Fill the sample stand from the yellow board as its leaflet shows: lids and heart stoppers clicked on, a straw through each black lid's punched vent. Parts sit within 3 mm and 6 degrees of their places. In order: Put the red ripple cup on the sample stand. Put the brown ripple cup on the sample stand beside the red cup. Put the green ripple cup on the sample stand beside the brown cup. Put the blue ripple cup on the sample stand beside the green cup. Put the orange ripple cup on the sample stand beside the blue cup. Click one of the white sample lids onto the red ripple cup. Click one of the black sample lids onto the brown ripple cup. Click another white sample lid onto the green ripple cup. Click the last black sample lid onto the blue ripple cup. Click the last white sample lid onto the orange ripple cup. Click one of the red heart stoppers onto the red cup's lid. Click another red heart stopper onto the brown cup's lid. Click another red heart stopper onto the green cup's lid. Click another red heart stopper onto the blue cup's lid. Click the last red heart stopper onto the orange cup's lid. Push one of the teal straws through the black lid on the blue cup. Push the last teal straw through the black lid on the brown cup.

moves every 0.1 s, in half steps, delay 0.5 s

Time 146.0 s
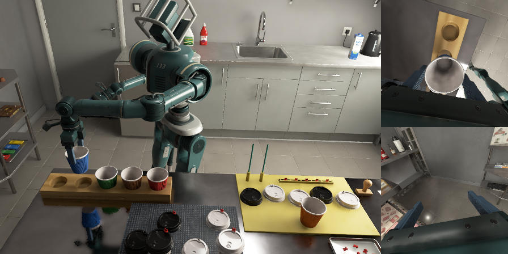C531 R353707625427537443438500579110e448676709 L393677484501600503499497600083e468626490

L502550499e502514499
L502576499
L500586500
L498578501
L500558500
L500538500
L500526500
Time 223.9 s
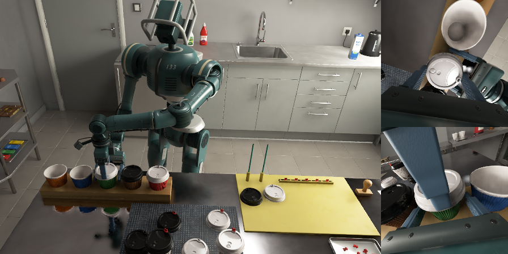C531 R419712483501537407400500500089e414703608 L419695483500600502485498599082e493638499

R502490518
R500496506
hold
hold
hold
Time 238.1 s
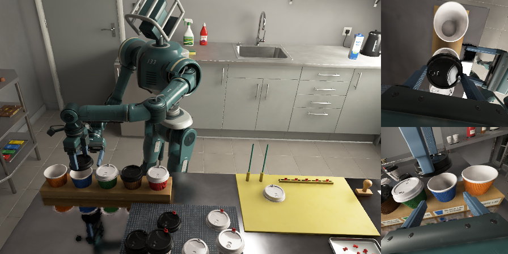C531 R394706500500537407400500500089e396695625 L395684483500600502509498600081e469634500

R498518472 L492518503502502499500
R499522457 L490530502
R501524448 L490534500500502500500
R500516451 L493532500
R499510460 L496526501
R499504471 L500518500
R500502483 L500510500
R501500492 L500504500
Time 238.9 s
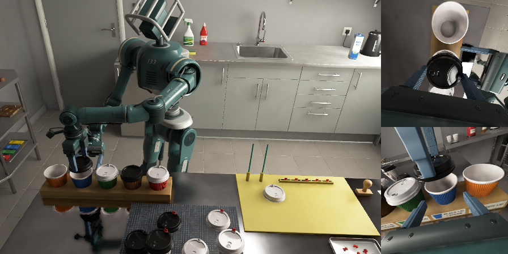C531 R394709494500537407400500500089e397693621 L393688483501600503510497599081e467635501

hold
hold
R499500498 L502506499
R499500498500500500491 L502510499
L500508500
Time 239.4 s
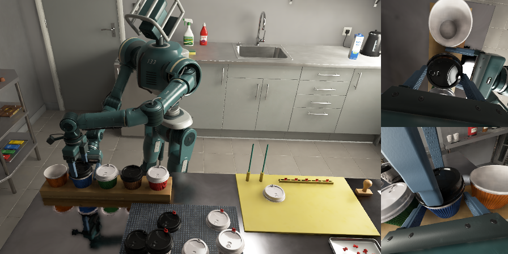C531 R394712484500537407400500500089e398687611 L392694483501600502511497599081e466638502

L500506500
hold
hold
R499502498500500500486
L500502500
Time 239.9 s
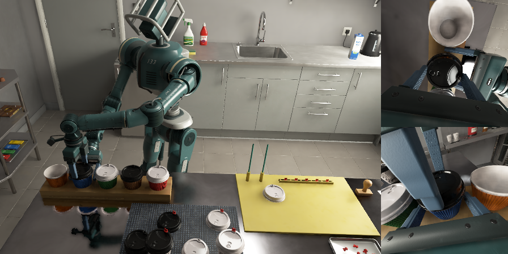C531 R394712484500537407400500500085e398686610 L392695483501600502511497599081e466639502

hold
hold
R500502500500500500490
R498502501500500500490 L500504500
R498502501500500500490
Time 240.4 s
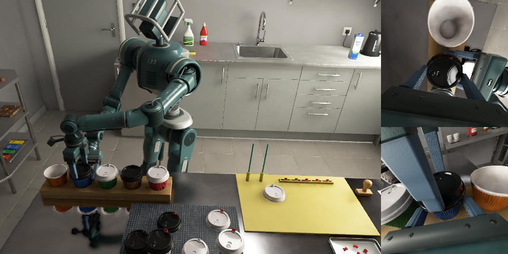C531 R394712484500536407400500500074e398686610 L392696483501600503511497599081e466639502

L500506500
L500508500
L500514500
R500502500503500500492 L500518500
L500524500
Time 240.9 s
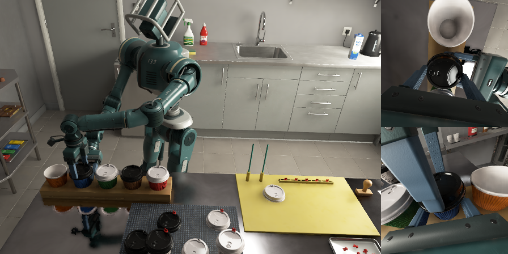C531 R394712484500536407400500500065e398686610 L392696484501600502511498599081e466639502

L500530500
R500502500500500500500 L500536500
R499502498500500500504 L502538499
L500538497
hold
hold
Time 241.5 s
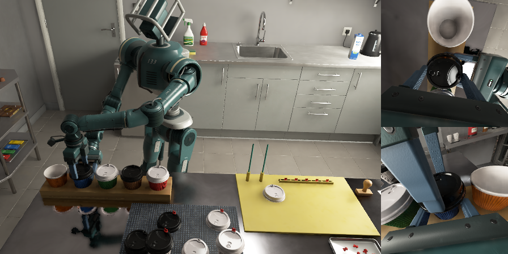C531 R394712484500537407400500500063e398686610 L392696484500600503511497599081e466639502

R500502500500500500514 L502534499
L502524499
R498500497500500500493 L502514499
L502504499
L502496499
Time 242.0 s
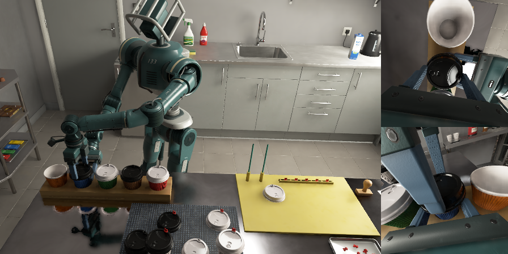C531 R393712484500537407400500500063e398686610 L392697484500600502511498599081e466640502

L500490500
R499500498500500500519 L500486500
hold
L500496500
hold
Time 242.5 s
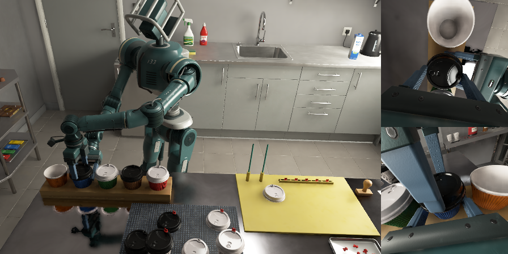C531 R394712484500537407400500500071e398686611 L392697484500600502511498599081e466640502

hold
hold
R501500504 L500500500
R502498523
R500494546
